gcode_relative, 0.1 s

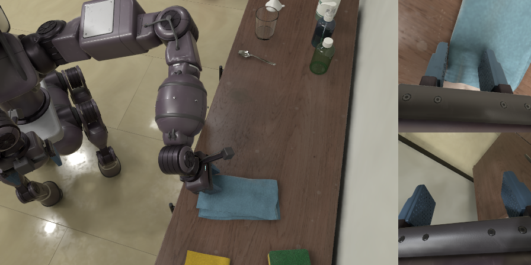R 587 75 956, 0 0 -100, 0 100 0, 94. L 780 463 824, 19 45 -87, 91 -42 -2, 44. Camera 1108 295 1691, -48 20 -85, 47 88 -5

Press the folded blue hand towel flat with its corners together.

T1 G91 G1 X0.0 Y-0.2 Z0.0
T2 G91 G1 X0.7 Y0.2 Z0.8 A0.6 B1.9 C0.0 S44.4
